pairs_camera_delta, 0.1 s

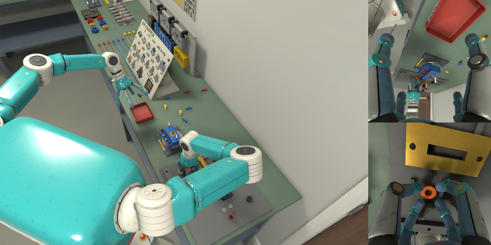R 19 213 1164, -3 64 77, -13 76 -64, 29, tips 0 -22 123, 22 0 123, 0 21 123, -22 0 123. L -255 -115 1231, 34 76 55, -15 -53 83, 126, tips 0 73 123, 73 0 123, 0 -73 123, -73 0 123. Base. Camera 1057, 3 -63 -77

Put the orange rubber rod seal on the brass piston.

R: position x=-1 y=+5 z=+7 rotation rx=+0.1 ry=+0.0 rz=+0.0 grip=+1 thumb thumb_x=+0 thumb_y=-1 thumb_z=+0 index index_x=+0 index_y=+0 index_z=+0 middle middle_x=+0 middle_y=+0 middle_z=+0 ring ring_x=+0 ring_y=+0 ring_z=+0 | L: position x=+0 y=+0 z=+0 | base forward=+0 left=+0 turn_left=+0.0
